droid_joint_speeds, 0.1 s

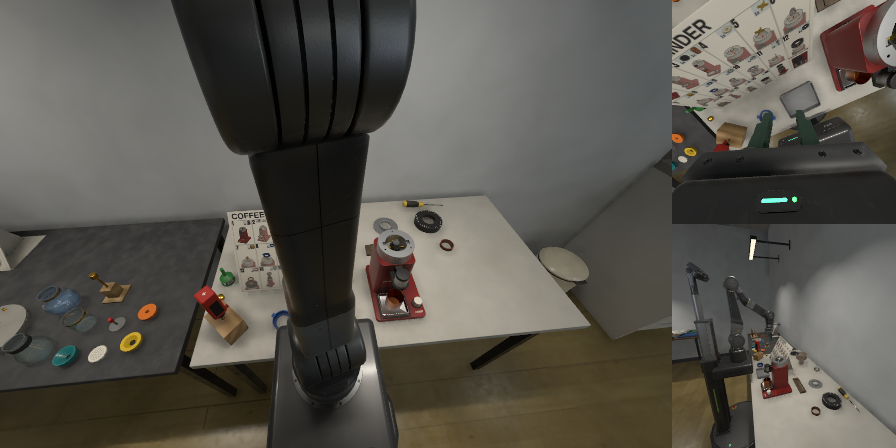R joints -15 8 116 -1 55 37, 350 9 320, 1 -1 -100, -36 -93 1, 34. Torso joints 535. Base. Camera -90 -7 816, 69 -6 -72, -8 -100 0

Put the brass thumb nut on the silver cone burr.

[-0.75, 0.08, -0.06, -0.02, -0.02, 1.03, 0.69, 0.000, 0.000, 0.000, 0.00]
